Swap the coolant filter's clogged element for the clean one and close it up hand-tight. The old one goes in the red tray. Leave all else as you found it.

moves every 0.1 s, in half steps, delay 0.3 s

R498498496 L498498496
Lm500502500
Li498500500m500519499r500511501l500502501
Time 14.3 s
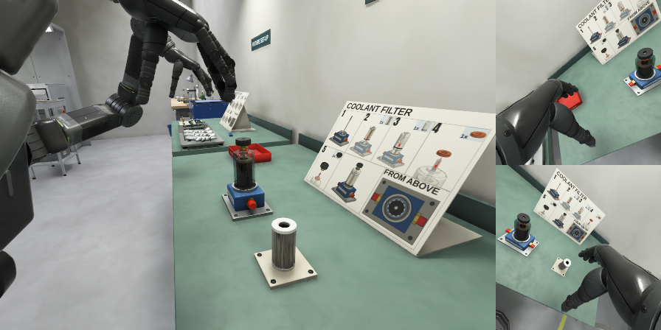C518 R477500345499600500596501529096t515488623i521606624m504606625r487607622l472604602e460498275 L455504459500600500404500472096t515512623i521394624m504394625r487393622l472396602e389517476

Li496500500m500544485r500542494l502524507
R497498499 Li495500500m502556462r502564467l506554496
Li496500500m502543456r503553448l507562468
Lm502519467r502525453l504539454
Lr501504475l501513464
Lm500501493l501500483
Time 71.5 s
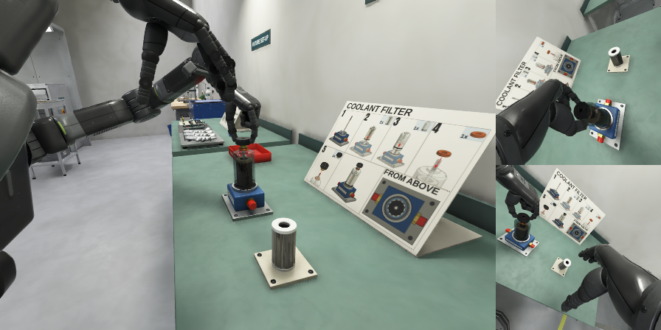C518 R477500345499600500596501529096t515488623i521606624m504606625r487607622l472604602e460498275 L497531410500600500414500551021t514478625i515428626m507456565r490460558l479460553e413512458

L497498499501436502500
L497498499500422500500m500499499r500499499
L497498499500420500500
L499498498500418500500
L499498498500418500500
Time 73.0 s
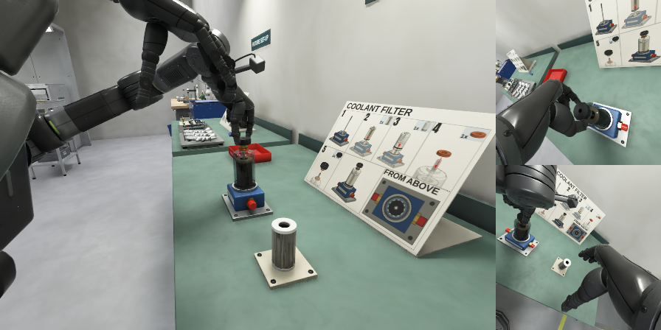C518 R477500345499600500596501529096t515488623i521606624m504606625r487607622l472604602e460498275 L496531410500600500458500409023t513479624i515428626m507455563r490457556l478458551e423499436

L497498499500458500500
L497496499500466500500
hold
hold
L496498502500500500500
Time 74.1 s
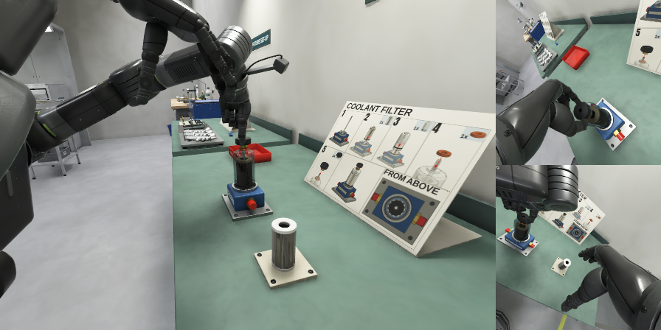C518 R478500345499600500596501529096t515488623i521606624m504606625r487607622l472604602e460498275 L496531410500600500499500400022t514478624i515428626m507455563r490457556l478458551e427495421

hold
hold
hold
hold
hold
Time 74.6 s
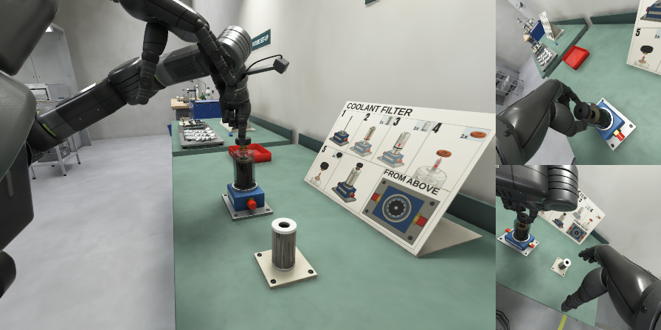C518 R478500345499600500596501529096t515488623i521606624m504606625r487607622l472604602e460498275 L496531410499600500499500400022t514479624i515428626m507455563r490457556l478458551e426494421

hold
hold
hold
hold
L499498503
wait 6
Lt501493499i501506499
L496498502t500499500i500501500
Lt500501500i500499500
Lt500501500i500498500
Lt500502500i500498500
Lt500502500i500497500
Lt500503500i500497500
Lt501501500m500501502r500501502l500501501
L498498501m500502506r500501504
Li500501500m500502507l500502505
Lm500501507r500501506l500501504
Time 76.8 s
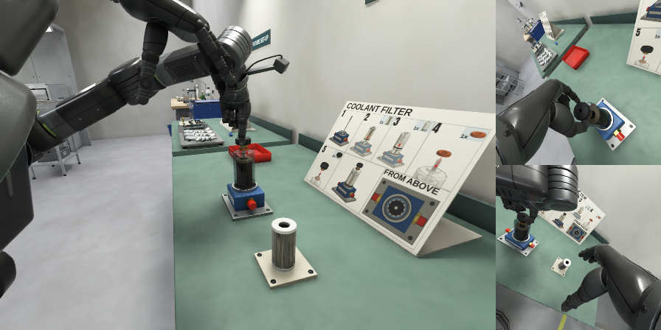C518 R478500345499600500596501529096t515488623i521606624m504606625r487607622l472604602e460498275 L496531410499600500499500400028t514482624i515424626m507455563r490457556l478458551e426494421

Lm499500506
Lr500501505l501500502
Lr500501503
Lm500500501r500500502l501500502
Lr500500501l500500502
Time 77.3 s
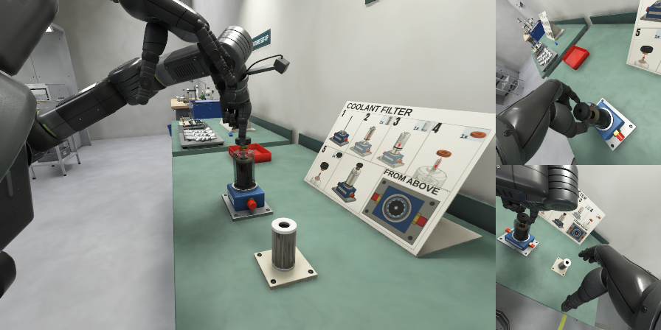C518 R478500345499600500596501529096t515488623i521606624m504606625r487607622l472604602e460498275 L496531410499600500499500400027t514483624i515424626m507457571r490459563l478460556e427494421

hold
L496496502
Ll500500501e497492495
L496496500
L496496500
hold
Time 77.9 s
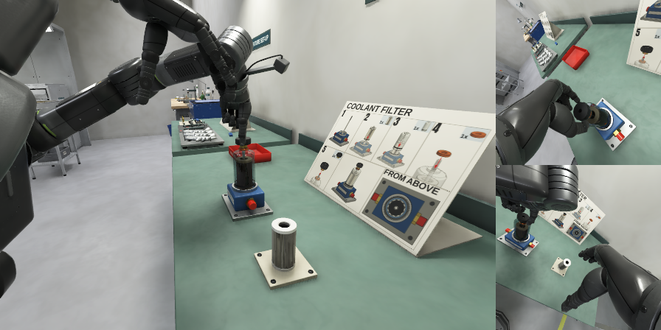C518 R478500345499600500596501529096t515488623i521606624m504606625r487607622l472604602e460498275 L496531410499600500499500400027t514483624i515424626m506457574r490460566l478460559e427494421

hold
L496498502500502500500
L496498502500520500500
L498498501500540500500
L499498503500552500500
L498498501499556498500
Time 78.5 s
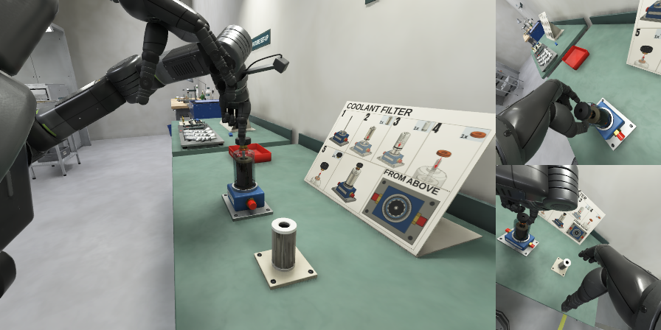C518 R478500345499600500596501529096t515488623i521606624m504606625r487607622l472604602e460498275 L496530410499600500498500400027t514483624i515424626m506457574r490460566l478460559e426493420

L498498501499560498500
L496498500500564500500
L496498502500566500500
L498498501498566501500
L498498501498566501500
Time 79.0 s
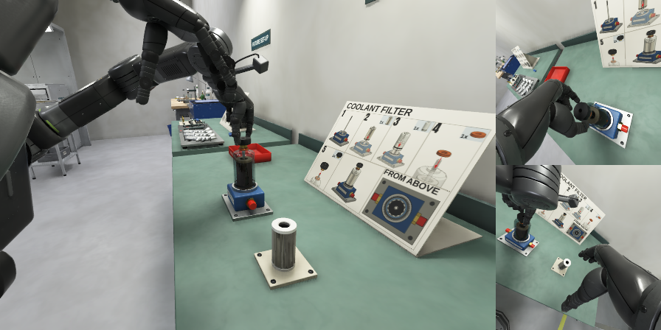C518 R477500345499600500596501529096t515488623i521606624m504606625r487607622l472604602e460498275 L496530410500600501452500412027t514483624i515424626m506457574r490460566l478460559e421491432

L498496501499558498500
L498496501499534498500
hold
L498498496500502500500
hold
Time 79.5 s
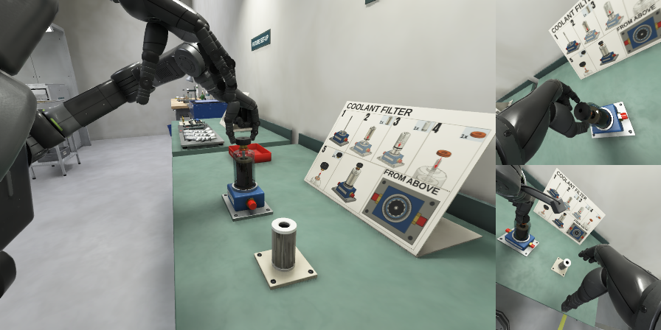C518 R478500345499600500596501529096t515488623i521606624m504606625r487607622l472604602e460498275 L496530410500600501414500449027t514483624i515424626m506457574r490460566l478460559e414494446

hold
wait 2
Lt500496500i500506500
Lt500495500i500507500
Li500507500
Lt500499500i500504499
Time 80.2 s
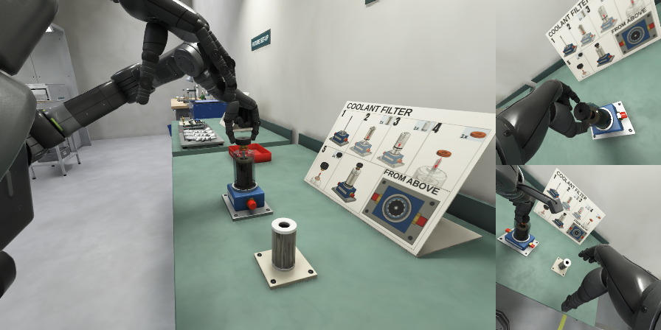C518 R477500345499600500596501529096t515488623i521606624m504606625r487607622l472604602e460498275 L497530410500600501413500451027t514483624i515424626m506457574r490460566l478460559e414495448

Lt501495499i501508498
Lt501491498i501512497m500500497r500500497l501500498
Lt501488498i502514497
Lm500500497r500500497l501500497
Lm500500497r500500497
L497498499m500500497r500500497l500500498
Lm500500497r500500497l500500498
Lm500500497r500500497l500500498
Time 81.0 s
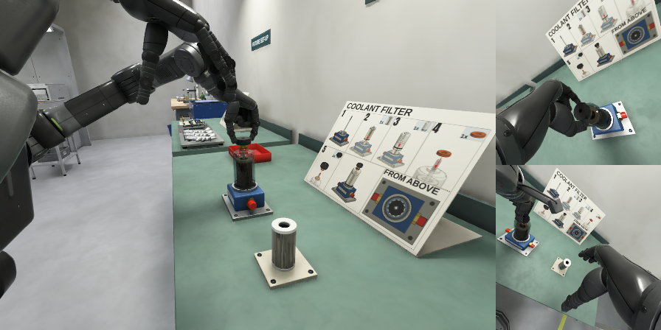C518 R478500345499600500596501529096t515488623i521606624m504606625r487607622l472604602e460498275 L497530410500600501413500451022t515479624i515428626m506457570r490460563l479460557e414495448

hold
Lm500500497r500499497l500499498
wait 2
L497498499500492500500m500499498r499499499l500499498
L497498499500470500500
L497498499500448500500
L497498499500436500500t502489498m500499500r500498499
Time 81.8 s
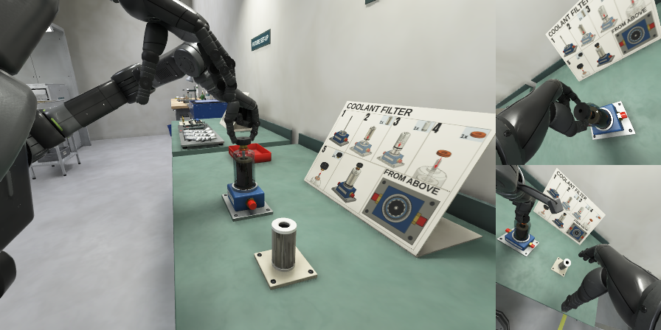C518 R477500345499600500596501529096t515488623i521606624m504606625r487607622l472604602e460498275 L497530410500600501413500451022t515479624i515428626m506457564r490459557l479459553e414495448

L497498499500432500500
L497498499500432500500
L497498499500432500500
L497498499500440500500
L498498501500444500500
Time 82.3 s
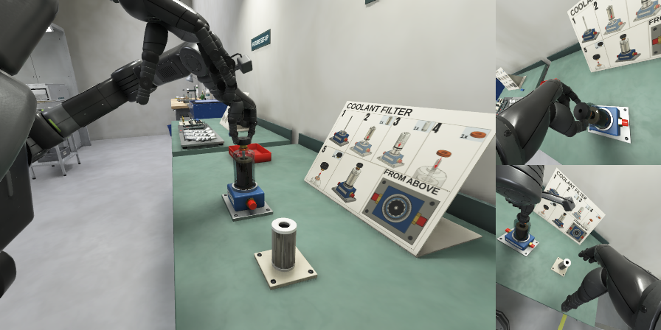C518 R478500345499600500596501529096t515488623i521606624m504606625r487607622l472604602e460498275 L496530410500600500440500420022t514479624i515428626m506455563r490457556l478459551e419493438

L498498501501446502500
L498498501501456502500
L497498499502476499500
hold
hold
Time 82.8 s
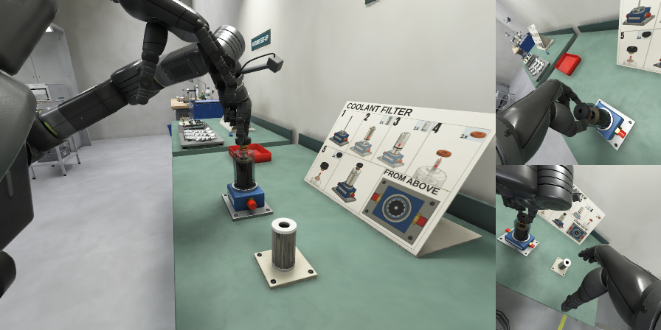C518 R477500345499600500596501529096t515488623i521606624m504606625r487607622l472604602e460498275 L496530410499600500488500401023t514479624i515429626m506455563r490457556l478459551e426495424

hold
hold
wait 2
L496496502e497490495
Le497490495
hold
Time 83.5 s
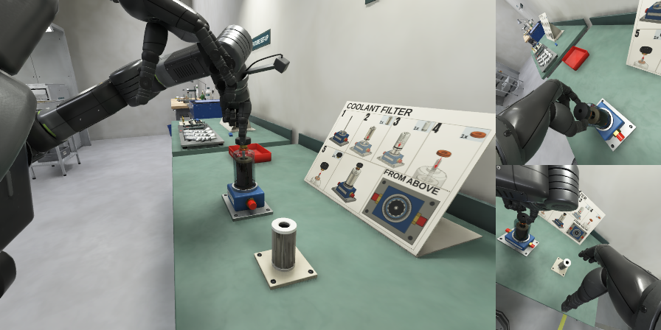C518 R477500345499600500596501529096t515488623i521606624m504606625r487607622l472604602e460498275 L496530410500600501498501400022t514479624i515428626m506455563r490457556l478459551e427495421

L498494501
L496498502
hold
hold
hold
hold
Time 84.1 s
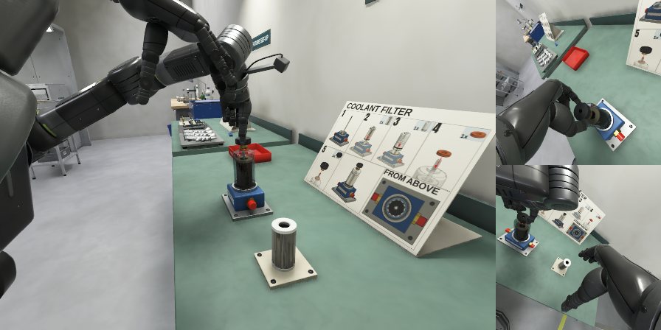C518 R478500345499600500596501529096t515488623i521606624m504606625r487607622l472604602e460498275 L496530410499600501498501400023t514479624i515429626m506455563r490457556l478459551e426493420

hold
Lt503488498
hold
hold
Lt501489498
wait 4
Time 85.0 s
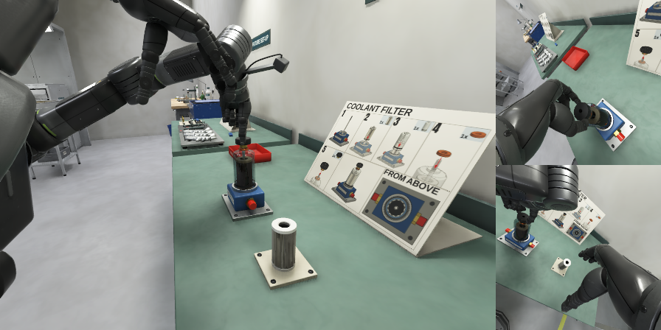C518 R478500345499600500596501529096t515488623i521606624m504606625r487607622l472604602e460498275 L496530410500600501498501400024t515481624i515428626m506455563r490457556l478459551e426493421

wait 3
Lt501492499i501508499
Lt500498500i500502500
Lt500501500i500499500
Lt500502500i500499500
Lt500502500i500498500
Lt500502500i500498500
Lt500502500i500498500
Lt500501500i500498500m500501503r500502502l500501501
Lt500499500m500501507r500501504l500501503
Lm500502508r500502507l501503504
Lm500500507l501501506
Lm500500505r500500504l500500504
Lr500500502l500500503
Lr500500502l500500502
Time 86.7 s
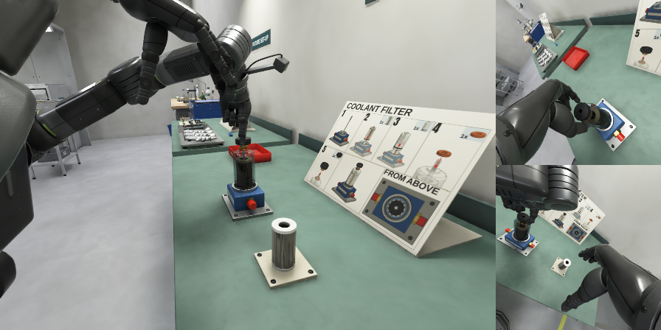C518 R478500345499600500596501529096t515488623i521606624m504606625r487607622l472604602e460498275 L496530410500600501498501400027t515483624i515424626m506457569r490459560l478460554e426493421

hold
Lr500500502
L496498502500514500500r500501501l501500501
L496498502500534500500
L496498502500548500500
L496498502499554498500
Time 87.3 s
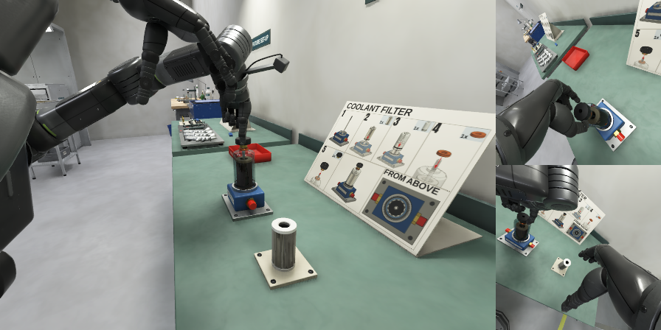C518 R478500345499600500596501529096t515488623i521606624m504606625r487607622l472604602e460498275 L496530410500600501498501400027t515482624i515424626m506457574r490459565l478461559e426493421

L497498499499558498500
L497498499498564501500
L497496499498566501500
L496498502500566500500
L496498502499566498500
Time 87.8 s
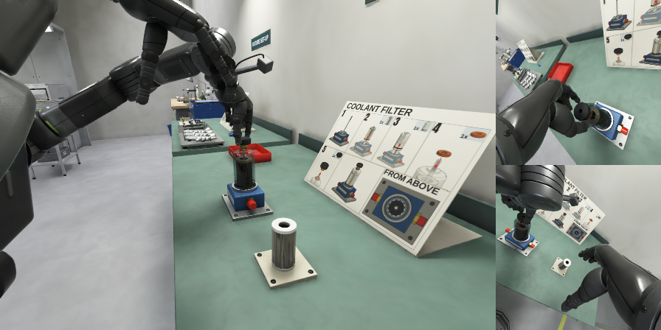C518 R477500345499600500596501529096t515488623i521606624m504606625r487607622l472604602e460498275 L496530410500600501460501408027t515482624i515424626m506457574r490460566l479461560e422492432

L496498502499568498500
L498498501499568498500
L498498501500566500500
L498498501498566501500
L497498499498566501500
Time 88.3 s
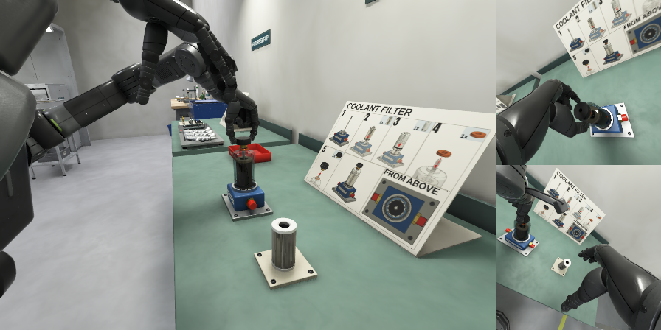C518 R477500345499600500596501529096t515488623i521606624m504606625r487607622l472604602e460498275 L496530410500600501416500445027t515482624i515424626m506457574r490460566l479461560e415495447

L498498501500566500500
L498498501499566498500
L497498499499568498500
L497498499500568500500
L497496499500564500500
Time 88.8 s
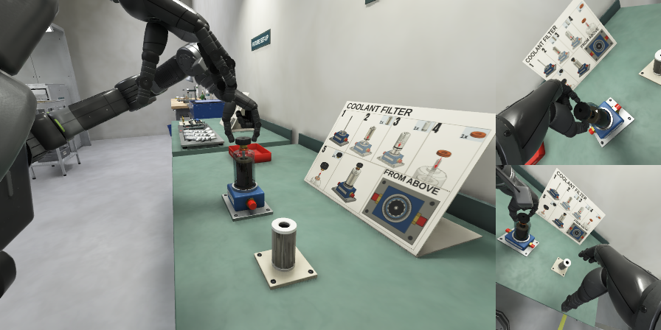C518 R477500345499600500596501529096t515488623i521606624m504606625r487607622l472604602e460498275 L497530410500600500400500499027t515482624i515424626m506457574r490460566l479461560e411503456

L497498499500544500500
L497498499499520498500
hold
hold
hold
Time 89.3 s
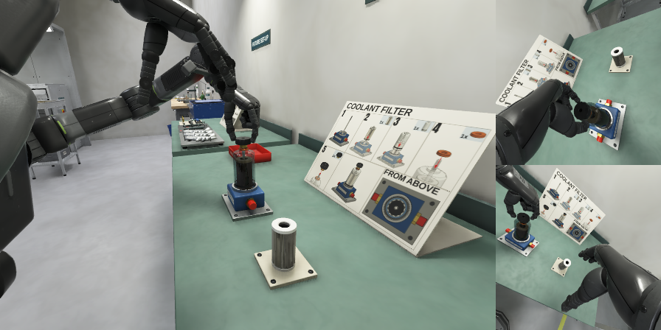C518 R478500345499600500596501529096t515488623i521606624m504606625r487607622l472604602e460498275 L497530410500600500413500550027t515482624i515424626m506457574r490460566l479461560e412510458

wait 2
L499498498t501495500i500506500
hold
Lt500495500i500507500
Lt500498500i500504499
Lt501493499i501508498m500500499r500500499l500500499
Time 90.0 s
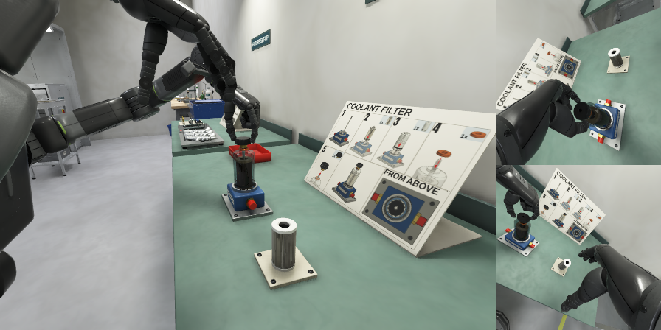C518 R477500345499600500596501529096t515488623i521606624m504606625r487607622l472604602e460498275 L497530410501600499414501551026t515482624i515425626m506457574r490460566l479461560e412510458

Lt501489498i501512497m500500497r500500497l500500497
Lt501488497i501513497
Lt501487497i501513497m500500497r500500497
Lm500500497r500500497l501499498
Lt501488498m500500497l501499498
Lm500500497r500500497l501499498
Lm500500497r500500497l500500498
hold
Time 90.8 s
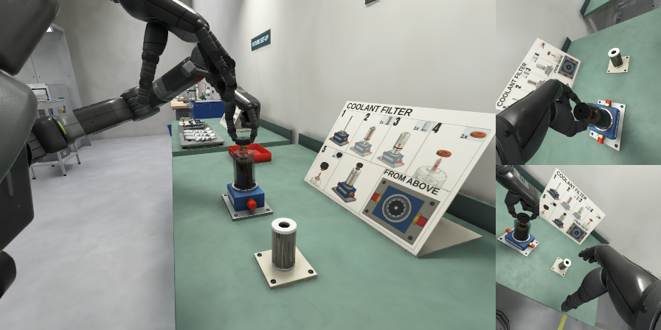C518 R478500345499600500596501529096t515488623i521606624m504606625r487607622l472604602e460498275 L497530409501600500414501552022t515479624i515428625m506457570r490460562l479461556e412510458

Lm500500497r500499497l500500498
hold
hold
L498498501500486500500m500499498r499499499l500499499
L498498501501456502500
L498498501501432502500
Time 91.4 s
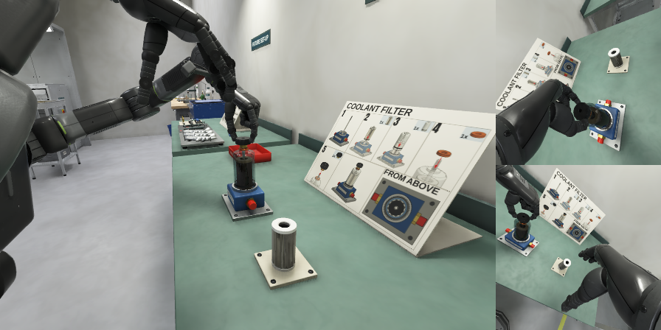C518 R477500345499600500596501529096t515488623i521606624m504606625r487607622l472604602e460498275 L497530409501600500414501552022t515479624i515428625m506456565r491460557l479460552e412510458

L497496499500422500500r500498499l500499499
L497496499500420500500
L497496499500418500500
L497496499502418499500
L497498499502418499500
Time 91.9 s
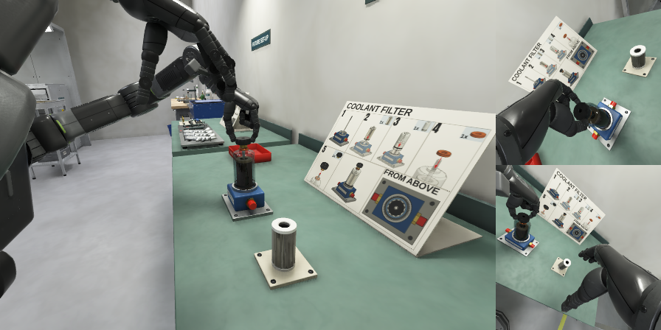C518 R477500345499600500596501529096t515488623i521606624m504606625r487607622l472604602e460498275 L497530410500600500401500515022t515479624i515428625m506456563r490458556l478459551e411506457

L498496501500418500500
L498496501500420500500
L498496501500420500500
L497496499502418499500
L497498499500424500500
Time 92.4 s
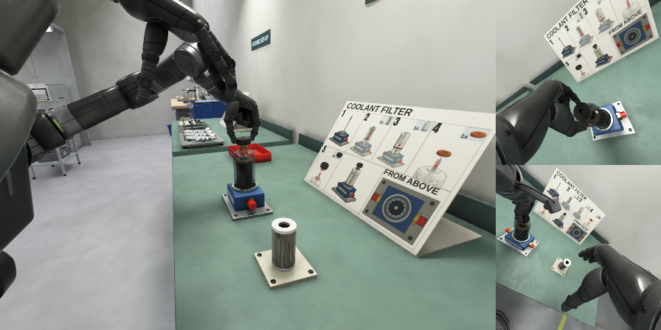C518 R478500345499600500596501529096t515488623i521606624m504606625r487607622l472604602e460498275 L497530410500600500415500448022t515479624i515428625m506456563r490457556l478458551e416499448

L497498499501438502500
L496498500501452502500
L496498500500456500500
L496498500500456500500
L498498501500458500500
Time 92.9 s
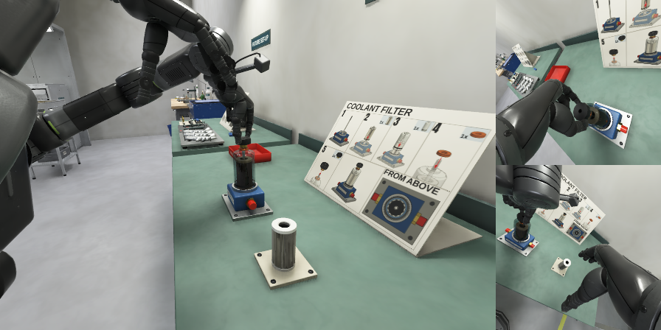C518 R478500345499600500596501529096t515488623i521606624m504606625r487607622l472604602e460498275 L496530410500600500464500407022t514479624i515429625m506456563r490457556l478458551e424497432

L498496501502472499500
hold
hold
hold
hold
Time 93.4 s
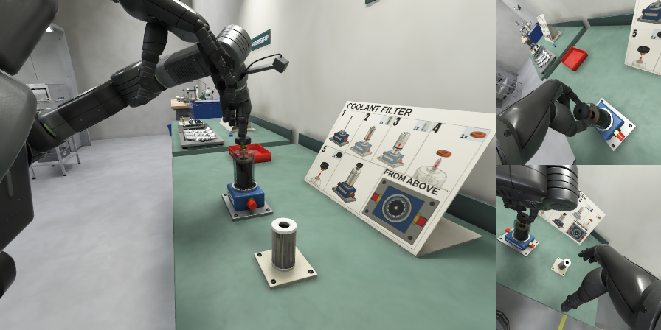C518 R477500345499600500596501529096t515488623i521606624m504606625r487607622l472604602e460498275 L496530410500600500497500400022t514479624i515429625m506456563r490457556l478458551e427495421

hold
L496496502e496490496
L496494502
hold
L496498502t503487498m500499500
hold
